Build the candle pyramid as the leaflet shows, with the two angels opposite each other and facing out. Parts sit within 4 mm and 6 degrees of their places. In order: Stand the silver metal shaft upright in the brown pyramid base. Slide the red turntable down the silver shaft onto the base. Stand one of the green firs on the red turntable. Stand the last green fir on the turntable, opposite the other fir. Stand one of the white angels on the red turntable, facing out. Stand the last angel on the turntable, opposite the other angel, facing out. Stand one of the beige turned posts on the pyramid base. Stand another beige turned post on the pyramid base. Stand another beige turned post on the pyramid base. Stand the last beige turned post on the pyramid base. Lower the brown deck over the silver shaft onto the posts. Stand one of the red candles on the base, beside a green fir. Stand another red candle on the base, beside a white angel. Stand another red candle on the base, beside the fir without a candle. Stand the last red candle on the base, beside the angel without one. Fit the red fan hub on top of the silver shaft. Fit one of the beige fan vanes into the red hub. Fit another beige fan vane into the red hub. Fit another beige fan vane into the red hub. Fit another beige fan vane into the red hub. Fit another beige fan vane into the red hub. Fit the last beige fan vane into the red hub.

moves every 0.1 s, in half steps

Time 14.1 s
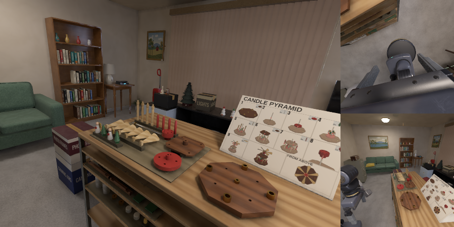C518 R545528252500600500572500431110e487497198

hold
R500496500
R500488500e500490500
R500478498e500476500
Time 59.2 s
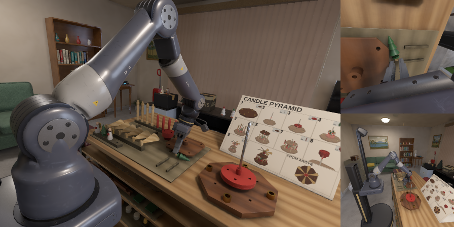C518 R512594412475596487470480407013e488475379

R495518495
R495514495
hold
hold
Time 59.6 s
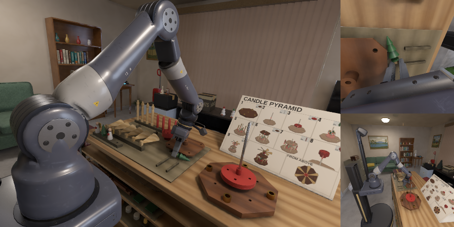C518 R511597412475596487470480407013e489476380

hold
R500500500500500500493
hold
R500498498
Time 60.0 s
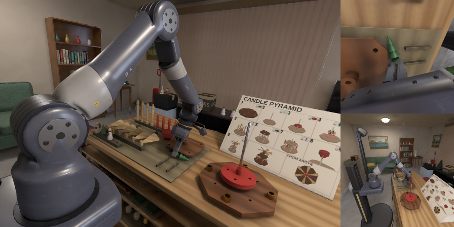C518 R511597412475596487470480407006e489476380

hold
hold
R499494496
R497488496
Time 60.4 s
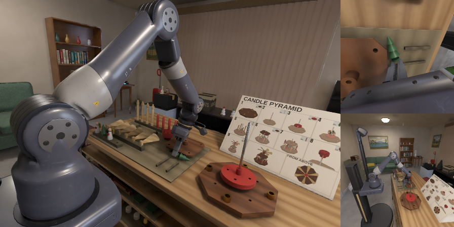C518 R511596412475596487470480407006e489476380

R493484495
R484482496500502500500
R478478501500504502500
R465478507498508502500
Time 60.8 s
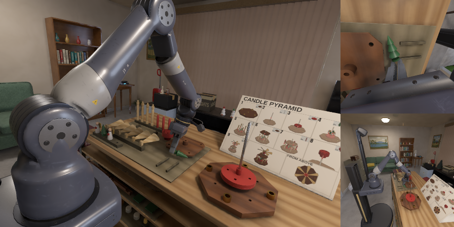C518 R507593412474596488468479408006e486473378

R450484515498512502500
R439492522498514502500
R434500524496516501500
R437506522496516501500
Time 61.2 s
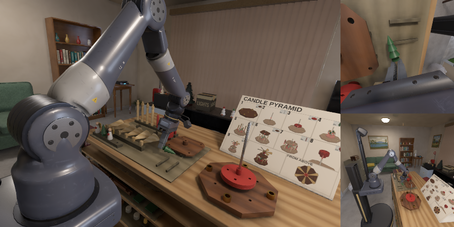C518 R494592417472595488458476412006e480470381

R445514517498512502500
R458518513500510502500
R471518506500506502500
R486514502
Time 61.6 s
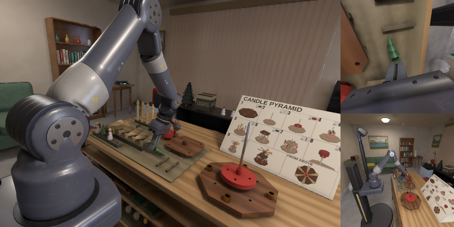C518 R486595420470595488453475415006e477471384

R494510501500502500500
R498506500
R500504498
hold
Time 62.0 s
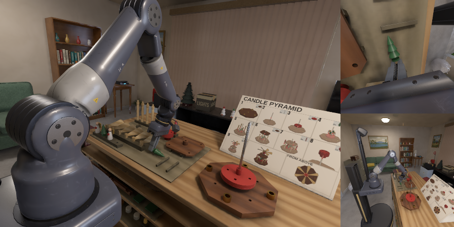C518 R485597420470595489453475416006e477472385

hold
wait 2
R500500498500500500534
hold
hold
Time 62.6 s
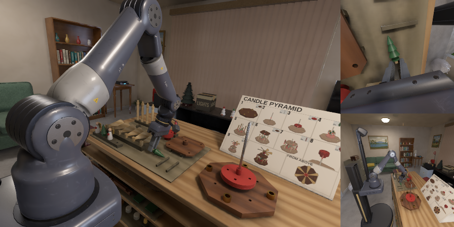C518 R485597420470595489453475416021e477473385

hold
hold
hold
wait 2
R500494498
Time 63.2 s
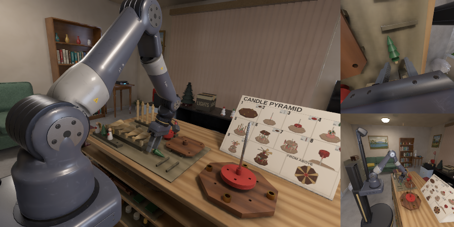C518 R485597420470595489453475416040e477473385

R502488500
R504482501
R508476501
R508474499502500500500
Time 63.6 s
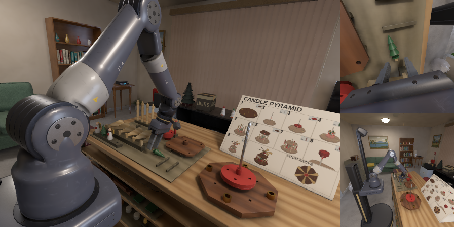C518 R486594420470595489453475416040e476471384

R506478497504500503500
R507486493509502505500
R512492487519504511500
R514496486524504515500
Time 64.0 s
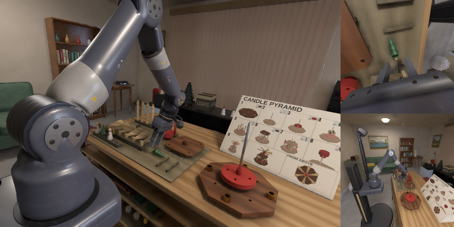C518 R488590419466594497452480414040e478468380

R516498486526504518500
R516498488528506518500
R514498488528508518500
R516498488526508518500
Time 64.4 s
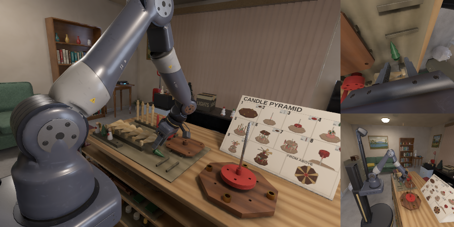C518 R492590417454587517451491413040e485469374

R516496486526508518500
R514498488524508517500
R511498489518508515500
R507502491511504510500
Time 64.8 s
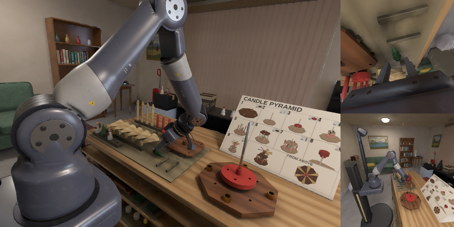C518 R495590414446577534446499416040e493472369

R505504493505502505500
R503504494
hold
hold
